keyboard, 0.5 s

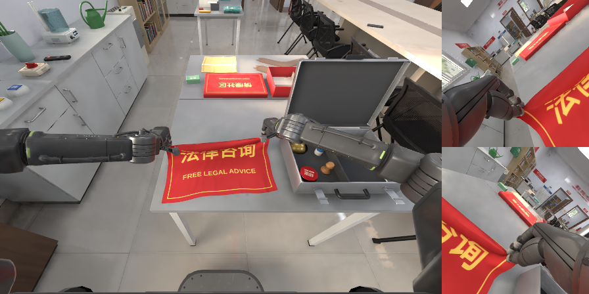R 175 498 475, -3 98 18, -15 -18 97, 0, tips 12 31 106, 19 40 105, 6 41 107, -9 36 47, -19 35 43. L -193 484 420, -1 97 26, 3 26 -97, 0, tips 12 -30 105, 19 -39 104, 6 -40 106, -8 -36 47, -18 -35 42. Base. Head 0 50. Camera 1377, 0 77 64, 100 0 0

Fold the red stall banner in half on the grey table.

R> r12 s25 i4 e1 j1 L> a7 r2 s11 i1 q1
